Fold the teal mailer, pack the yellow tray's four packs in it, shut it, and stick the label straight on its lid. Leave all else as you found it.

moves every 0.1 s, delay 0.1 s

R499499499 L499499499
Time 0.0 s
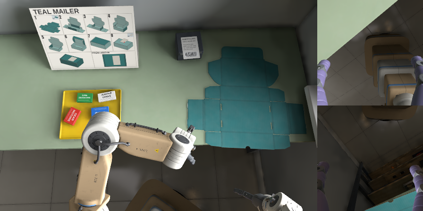C573 R588744230500600500417500556126t500426646i500574647e610660182 L517740276500600500583500444126t500575646i500426647e464657277

R499496499e502503503 L499496499
R499489499e506504505 L499489499e502499505
R500481499e508502506 L500480499e503496507
R500474499e506497506 L500474499e503492506
R499474499e502490504 L499474499e503489504
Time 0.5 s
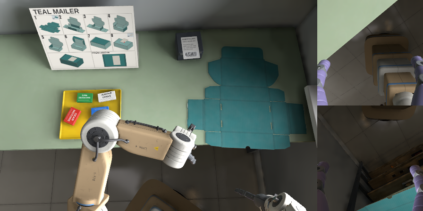C573 R589739230500600500417500556126t500426646i500574647e612660183 L517734276500600500583500444126t500575646i500426647e464655278

R499476499e500484503 L499476498e503488503
R499479499e499482502 L499479498e504488503
R499479499e499481501 L500479499e504486503
R499481499e499481502 L500482499e503485502
R499486499e500485502 L499487499e502486502
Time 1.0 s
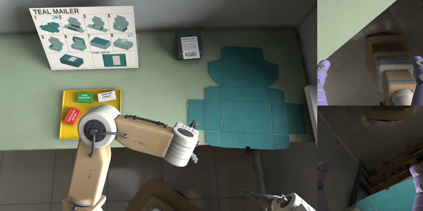C573 R588727230500600500417500556126t500426646i500574647e613652183 L517723276500600500583500444126t500575646i500426647e464649280

L499495499
hold
hold
hold
hold
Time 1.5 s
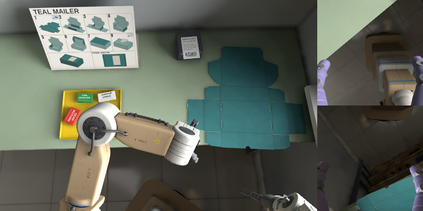C573 R588725230500600500417500556126t500426646i500574647e613648184 L517721277500600500583500444126t500575646i500426647e465645280

B501499502
B503496510
R500499499 B508490522
B513484536
B518480548
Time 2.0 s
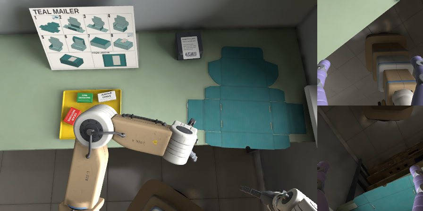C573 R589725234500600500415500552126t500426646i500574647e615648187 L516721277500600500585500448126t500575646i500426647e464645279

B522476559
B525472566
B527469573
B529468576
B530468578
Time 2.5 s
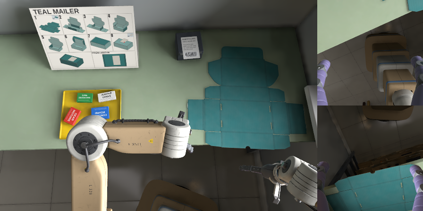C573 R592725256500600500405500531126t500426646i500574647e627648215 L511721281500600500595500469126t500575646i500426647e460645272

B529469575
B527470572
B524473565
B521476557
B517480545
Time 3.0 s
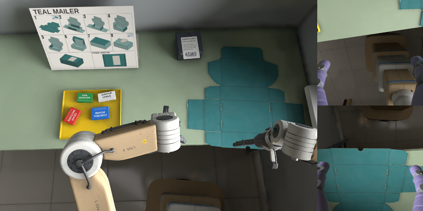C573 R589725279500600500400500508126t500426646i500574647e633648251 L504721284500600500600500493126t500575646i500426647e456645262

B512486532
B507492519
hold
hold
hold
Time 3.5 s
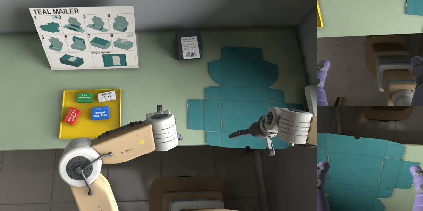C573 R586725289500600500400500497126t500426646i500574647e633648266 L501721285500600500600500503126t500575646i500426647e456645257

hold
hold
hold
hold
hold
hold
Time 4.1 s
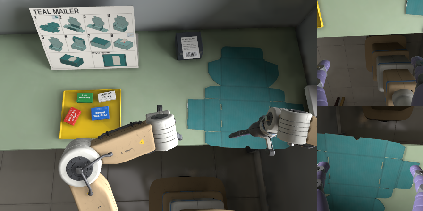C573 R586725289500600500400500497126t500426646i500574647e633648266 L501721285500600500600500503126t500575646i500426647e456645258

hold
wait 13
R505501504502501499500t500502500i500499500e501497498 L503501501498491496500t500498501i500502501e499500500
R511503509504502499500t500508503i500488504e502494496 L506504504496482493500t500492503i500513504e496499498
R513504512505503498500t500504500i500496500e503493495 L508505505496477491500t500496500i500505500e494500498
R513504512505503498500t500503499i500497499e502494496 L508504504496477491500t500497499e492502498
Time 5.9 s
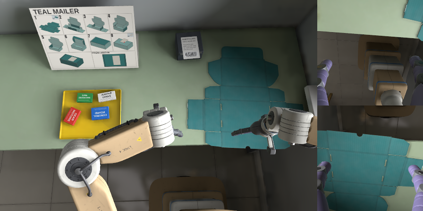C573 R588726291501600502400501499126t500428647i500571647e634647265 L502722286505600497599496516126t500572647i500429648e455644257

R513505512505503498500t500501498i500501498e501494496 L507504504496477491500i500499498e490507500
R513505511505502498500t500502499i500498499e501494496 L507505505496478491500t500498499i500501499
R513504512505502498500t500504500i500496500e500494496 L508505505495477491500t500496499i500503499
R513504512505503498500t500504500e500494497 L507505504495477491500t500495500i500504500
R513504512505503498500t500504500i500496500e501498499 L507505504496477491500t500496500i500504500
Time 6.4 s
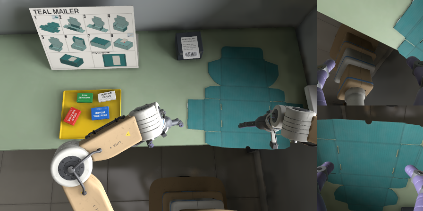C573 R595729298505599510400504504115t500433646i500565647e635643262 L507725289522597495582484555116t500567646i500434647e450649257

R513504512505503498500t500503500i500496500e502502501 L508505504496478491500t500497500i500505500
R513505512505503498500t500502500e503505502 L508505503496478491500t500497500
R513505512505502498500t500508500i500497499e503505502 L508505504496477491500t500492500i500504500
R513505511505502498500t500503500i500497500 L508504504496477491500t500497500i500504500
R513504511505503498500t500497500i500496500 L508504504496478491500t500493500i500504500
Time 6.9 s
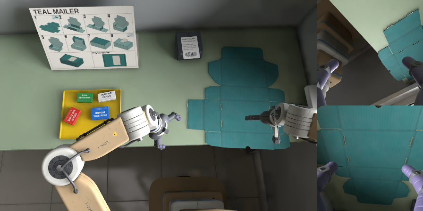C573 R602732306509598518401507509104t500440646i500560647e636644262 L511728292539592500549479584103t500560646i500441647e441658257

R513504512505503498500i500495500 L508505503496478491500t500499500i500504500
R513505512506503498500 L508505504496477490500t500493500i500504500
R513505512506502498500t500498500i500496500 L508505504495477491500t500499500i500504500
R513504512505502498500i500495500 L508506503495477491500t500498500i500505500
R514504512505503499500i500495500 L509505503496478491500t500499500i500505500
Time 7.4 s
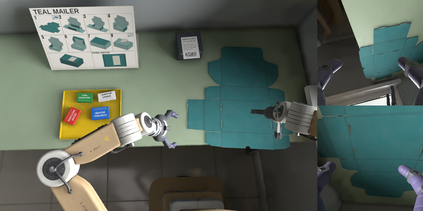C573 R609735314514595528402510515101t500436646i500554647e638646263 L516731296552585513503483599090t500553646i500447647e435667256

R512504510505503499500i500495500 L508504503496480492500t500497500i500504500
R508502506t500512501i500489500 L505502502498487495500t500497500i500503500
Rt500524501i500474498 L502500500500495498500t500497500
Rt500512500i500501500 L500499498500499499500t500495500i500510500
Rt500505500i500495500 Lt500498500i500501500
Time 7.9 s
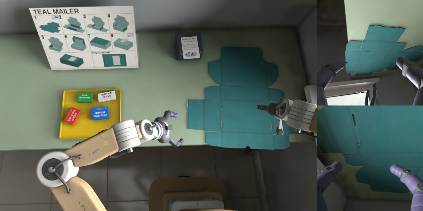C573 R613737318516594532402510519067t500452647i500536646e639648264 L519733297555580523477488597081t500550646i500452647e433672255

Rt500510499i500485497 Lt500494500i500510500
Rt500499499i500508500 Lt500501500i500496500
hold
R500498498 L500498498
hold
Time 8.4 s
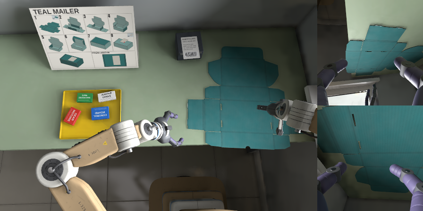C573 R613737318516594532402510519073t500453646i500543647e639648264 L519733297556580522478488597077t500548646i500454647e432672255

hold
hold
R515507510502503502500t500501500 L514509517500489496500t500499500
R529517522503507504500t500508500i500490500e518523504 L527519536499478493500t500493500i500510500e524517519
R538523528504509505500t500505498i500496499e522530504 L534525545499472491500t500495499i500505499e533523523
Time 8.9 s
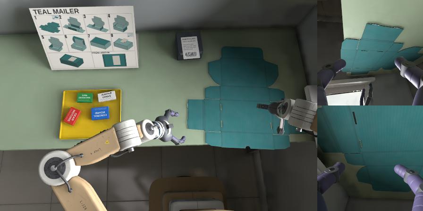C573 R615738319515593532402509520079t500452646i500548647e641649264 L520734299556579525472489595079t500548646i500453647e434674256

R537521528504508506500i500496497e522532503 L533524545499472491500t500496498i500505497e535526521
R537520527505508506500t500503495i500497495e521534502 L533525544500471490500t500497496i500503496e540529519
R536521526505508505500t500508500i500488499e515532502 L533524543500472490500t500492500i500511499
R533523524505508505500t500502498i500497495 L532526542500472490500t500499497i500502494
R529524522504507504500t500504498i500497500 L528527539500474491500t500496497i500503499
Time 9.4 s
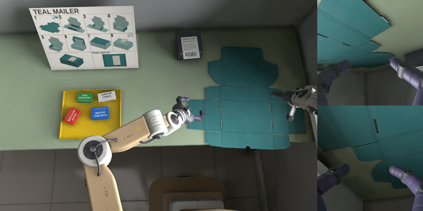C573 R636751336511593536407497536058t500462643i500536644e651665265 L539749327548571551426501567058t500538644i500464644e453686267

R521528517503505503500t500511497i500485496 L521530531501480493500t500488496i500516496
R512532511t500500497i500502499 L515533522501486495500t500499497i500498499
R504530505502501501500t500505500i500491497 L507533511t500495500i500510497
R500526502t500492500i500510498 L501530504t500509500i500490498
R499520500t500499501i500501500 L499523500t500502501i500498500
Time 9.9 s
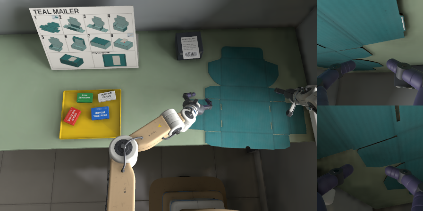C573 R644765343509592538409492542048t500466640i500531641e651677267 L547764340540567562412509547047t500534640i500470640e472700269

R499514499t500506498i500491497 L499517499t500494498i500508497
R498506498t500499499i500504500 L500508499t500501500i500497500
Rt500503501i500496498 Lt500497500i500505498
R498502499t500506499i500491496 Lt500493499i500509496
Ri500487495 Lt500506498i500492500
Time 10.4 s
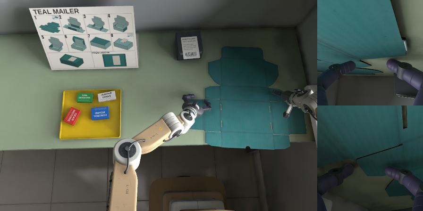C573 R644771343510591539409492542047t500467639i500531639e649682268 L547771340540566563412508547047t500534639i500470639e474705267

R498502498t500493499i500510501 L500502497t500508498
R498500495t500488499i500516503 L499500493t500511499
R497498491500499500500t500485500 L496499490500499500500t500509500
R496498489t500488501 L496499486500498500500t500507500
R494498489500499501500t500492501 L497499483499498499500t500504500e494499500
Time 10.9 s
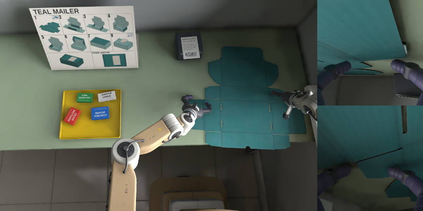C573 R643772342510592539409492541059t500461637i500536639e651682268 L547772338539566564411507546061t500541637i500463638e473705267

R492498487500498501500t500496500 L497499479499497499500t500502501
R491499485500497500500t500499500 L496499475500497500500t500500501
R491499483500496500500t500500501 L496499473500497500500t500498501
R490499484500496501500t500501501 L495500474499497500500t500497501
R491499486500497501500t500502501 L497500477499497500500t500497501
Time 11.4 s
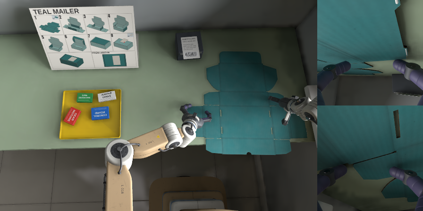C573 R639772335508591540407492536064t500457638i500538639e655680265 L546771327536566566409508542064t500543638i500462638e468706266

R493499490t500503501 L498500483500497500500t500497501
R495500494t500503501 L499500490t500497500
hold
Rt500503500 Lt500498500
R498500498
Rt500504500 Lt500498500
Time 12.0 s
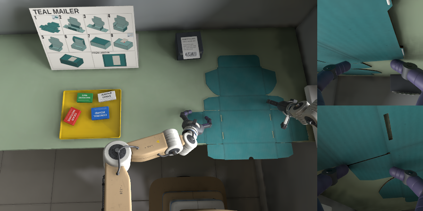C573 R637771332507591540406492534062t500459638i500538639e657679264 L545772321533566567408507539060t500539638i500462638e466707265

B496508501
B489522502
R494499496500499501500 L496499497 B482534503
Rt500504500 B478540504
B478540503
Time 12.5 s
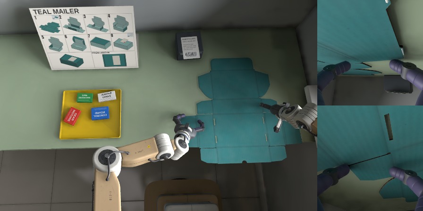C573 R627771327506591540406492533060t500461638i500538639e649679260 L534772316533567567408507538058t500537638i500462638e457707261

B483531502
Lt500501500 B490519502
R502501501
hold
hold
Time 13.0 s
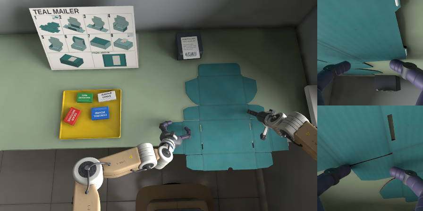C573 R614771321506591540406492533059t500462638i500538639e636680253 L522771309533566567408508537059t500538638i500462638e444707252

R499499499500500500500
Rt500499501
hold
hold
R498498499t500499501 L498499499500500500500
R492498498500500500500 L492499498t500501501
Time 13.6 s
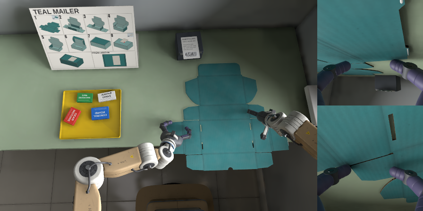C573 R614772321506592540406492533058t500463638i500538639e635679253 L522771309532567567408507537059t500538638i500462638e444707252

R484498497t500499500 L485499498
R476499496 L477499497
R471499496 L472499497
R465499496 L466499496
R459499495 L461499496
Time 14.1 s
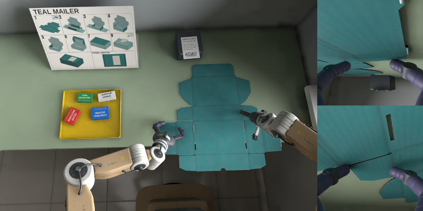C573 R604772320506592540406492533060t500461638i500538639e631680256 L513771308532567567408507537059t500538638i500462638e436707251

R454499495 L457499496t500501500e464491488
R453499495 L455499495
R454499495e464501512 L457499495
R456499495t500502500 L459499496
R463499496 L465499496
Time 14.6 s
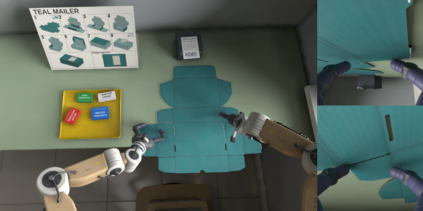C573 R583772318506592540406492533061t500460638i500538639e617680262 L493771306532567567407507537060t500539638i500462638e418703243

R470499496t500503500 L471499496
R476499496 L477499497
R481498497 L482499498t500499500
R490495500 L491496500
R498491501500499500500t500501502i500502502 L499491503500499499500t500498498
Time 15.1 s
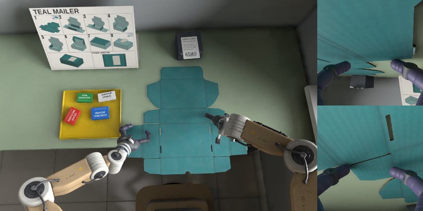C573 R567771317506592540406492533060t500461638i500538639e604682264 L478771305532567567408507537060t500539638i500462638e407701236

R502486496498493499500 L501487510496494497500t500496499i500505499
R502483489497486498500t500498502i500502502 L500486515492489494500t500493499i500510498e511488514
R500481486496483497500t500498501 L499485517491486493500t500500499i500501497e513487515
R499481485495483497500t500497502i500501502 L498485517491485493500t500500501i500501499e513489514
R497483482495485497500 L498485517490486492500t500495499i500507498
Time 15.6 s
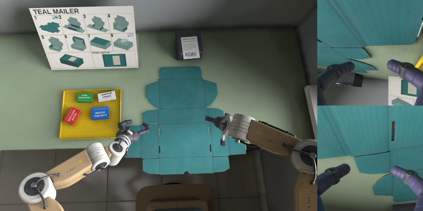C573 R567765314502593537402496517063t500461641i500540641e607676263 L477766311529570565404517524048t500534637i500469637e410696239

R494486478495487498500t500498502i500501503 L499486517490487492500t500499496i500499497
R488488470496491498500i500501502e497489499 L503486518491489490500t500499499i500502499
R484493462497495499500t500498502i500501502e492491500 L507489519493492489500t500504498i500496497
R479496456i500501501 L511492521494496486500t500500499i500498500
R477498453498500500500t500498502i500501502 L516494522496500483500t500496498i500505498
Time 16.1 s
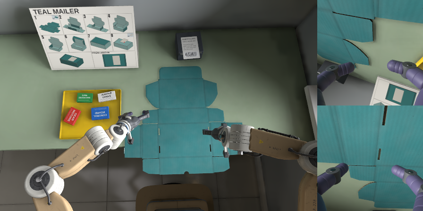C573 R561758298499595530400500496069t500457644i500542644e608669262 L478760322530575559408538498049t500534635i500469634e416693245

R475499451497500500500i500501502e474490501 L519494524497502482500t500498497i500498500
R475499451497500500500t500499502i500501502e470488500 L518494524498503482500t500497498i500504498
R476498451497500500500t500500501e466487498 L519494523498503481500t500502498i500498498
R477498454e465488496 L518495521498502482500t500500499i500501499
R487499472e478493497 L512497512499501489500t500496498i500507496
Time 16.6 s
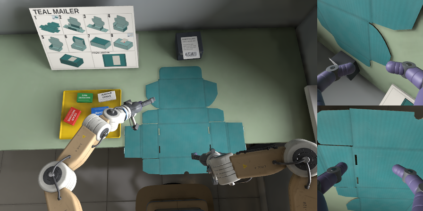C573 R548758273499596527400500496072t500455646i500544647e595664262 L488757334555565553425566497045t500532631i500470632e423697248

R496500489 L505498504t500500499i500498499
R501499498499500500500
Lt500503500
hold
R500504499 L500501498
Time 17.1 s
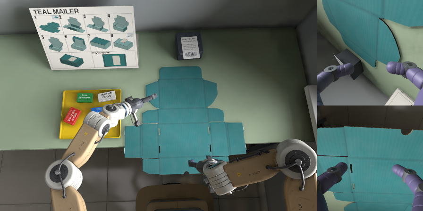C573 R546758268499597526400500496072t500455646i500544647e589662261 L490757337560561552429571497047t500532630i500469630e427699250

R499516499 L501509498
R499525499499500500500 L502515499
R499525499 L502518499
R500521499 L502514499501499500500
R500515498 L501507498
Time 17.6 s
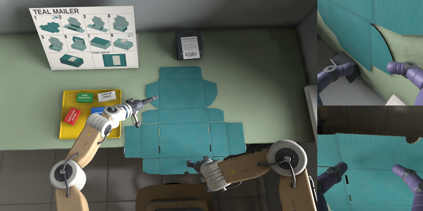C573 R545767268499597525400500496072t500455646i500544647e588669263 L490763337560561552429571498048t500532630i500468630e430702250

R501511498
R501510498
R501508499 L506499498
L517499499
L527498499
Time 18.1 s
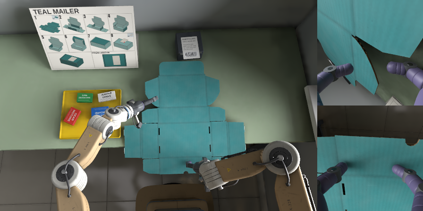C573 R545774268499597525400500496072t500455646i500544647e587675263 L492765337559561553429571497048t500532630i500468630e430704250

L531497499
R501495499 L526497499
R501484500502500500500 L516495499
R501477504504500500500e501482498 L506494499500500500500
R500477512505500500500e500481497
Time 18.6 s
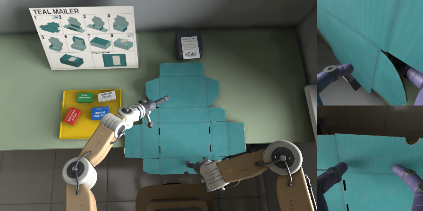C573 R545770269499596527400500496072t500455646i500544647e587673263 L504764338559561553429571497048t500533630i500468630e438704252

R499482523506500500500
R499489536509500500500
R499495543511500500500
R500500543511500500500
R500504536510500500500
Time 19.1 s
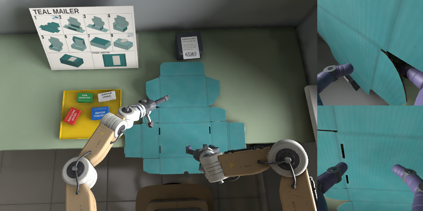C573 R544764286499592540400501496072t500455646i500544647e587668262 L504764338559561553429571497048t500533630i500468630e438704252

R500509524509500501500
R500514513507500501500
R500517506506500501500
R501515503505500500500e494513500 L500495497500500497500
R502510501 L499489495500500490500
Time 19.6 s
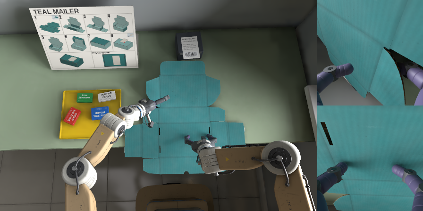C573 R544770296498586552400500496071t500455646i500543646e586674263 L504764337559561553430571497049t500534631i500468630e438704252

L498484493501503488500
L499483491503510495500
L501485491504514501500t500497498
Ri500501502 L501487491504513503500
R502507500500500500500 L501490492503511503500t500496498
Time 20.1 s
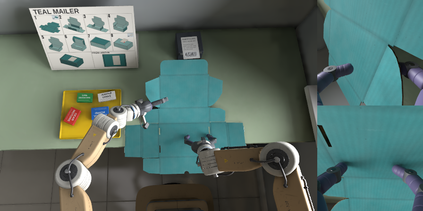C573 R544770296498585553400500496072t500455646i500543645e586675263 L503757334572553546437577510050t500535631i500468630e433704251

R502507500502500500500i500501502 L501491493503510503500t500496499
R502507500503500500500 L501491492505510504500t500496500
R502507499504500499500t500501501i500502502 L501489488508510505500
R502507499504500499500 L501488485511511506500
R502507499504500500500 L501488483512511507500t500497500
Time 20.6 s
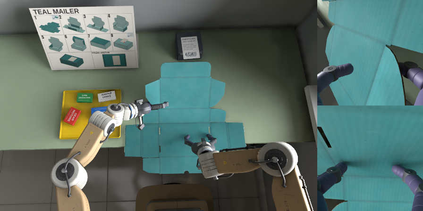C573 R544770296497582558400500496071t500455646i500543646e585676263 L504753329576553538436571529049t500533631i500468630e431699251

R502507499504501500500 L501489483512512507500t500497500e487487498
R502507499504501499500 L501490482510514506500
R502508499504500499500 L500490482508516505500t500497500
R502508499504500499500i500503501 L500491482508517505500
R502508499503501499500 L500493483507516504500t500497500
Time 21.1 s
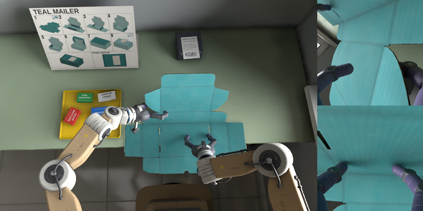C573 R544770296497576565400500496071t500455646i500543647e582678263 L503749320578555529440556557049t500533632i500468630e425694250

R502508499503501499500 L499495485505514503500
R502508498503500499500 L499496488504512502500t500497500
R502508498504500500500 L500497490504511502500
R502508498504501500500 L500497490504510502500
R501507498503501499500 L499497490504510502500
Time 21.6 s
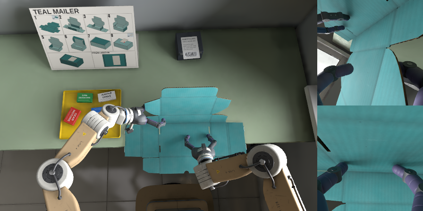C573 R544770295497570571400500496071t500456646i500544647e579680262 L503747313581557515453547575048t500533633i500468630e425689250

R502507498503500499500 L499497489504511501500t500498500
R502507498503500500500 L499498489503511501500
R502507498503500500500 L499498490504510501500
R501507498502501500500 L499499490506509502500
L499499489508507502500t500498499
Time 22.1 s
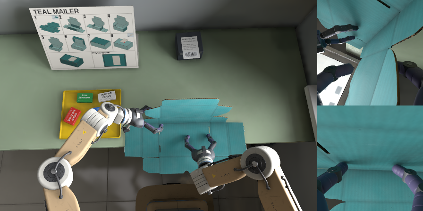C573 R544770295496565576400500496071t500456646i500544647e575684261 L502747309582557505466541585049t500533634i500468630e426687251

L499500489508506502500
R501507499499500499500 L500500490508506502500
Ri500503501 L500500490509507502500
Rt500500499 L499501490509507502500t500499499
L499502490508506503500
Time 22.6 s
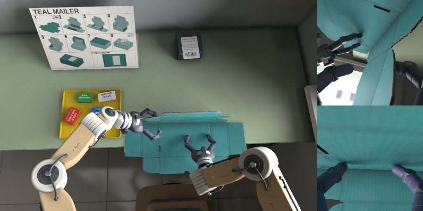C573 R544771295497564577400500496071t500455646i500543646e574685261 L501747303580560504477525594049t500533633i500468630e422685250

L500501490508506503500
Rt500501500 L499501490508507503500
Ri500504502 L499502491508507504500t500498500
L499502491508507505500
L500503491508507505500
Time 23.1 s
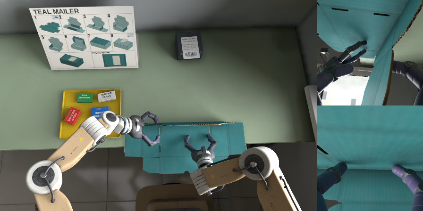C573 R544771295496564577400499495072t500455645i500543646e575685261 L500749299577564503488509599050t500534633i500468630e420682248

Rt500502501i500505501 L500503491508507504500
L499503491507507504500
L499503491507507505500t500497499
Ri500505501 L499504490508508506500
L498506488510510508500
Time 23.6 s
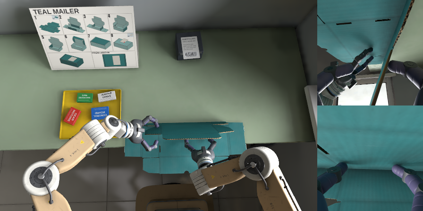C573 R544771295496564577400500495072t500455646i500544647e574685261 L499751295572569503499496600050t500534634i500468630e419679248

L498507486510511509500e506486501
L498509485510512510500
L498509486509511509500
L499509487506509508500
Ri500505501 L499508489504506506500
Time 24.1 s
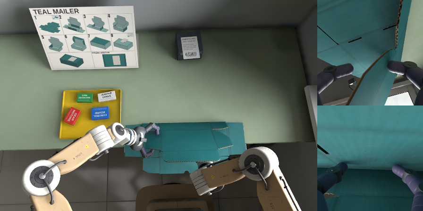C573 R544771295496564577400500495072t500456646i500544647e574685261 L498756288560580503522479595049t500533633i500468630e421673248

Lt500498500
L501501497
Lt500497500
hold
hold
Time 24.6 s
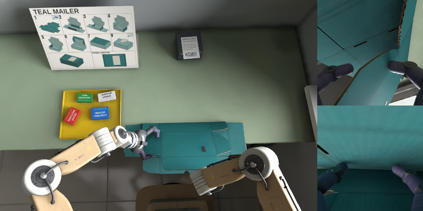C573 R544771295496564577400500495072t500456646i500544646e574685261 L497758286557582503527478594049t500534633i500468630e422672249

L502496502497497499500
L503491508493491497500
L504487513490487495500
L505486515488485494500
L505488515488486494500
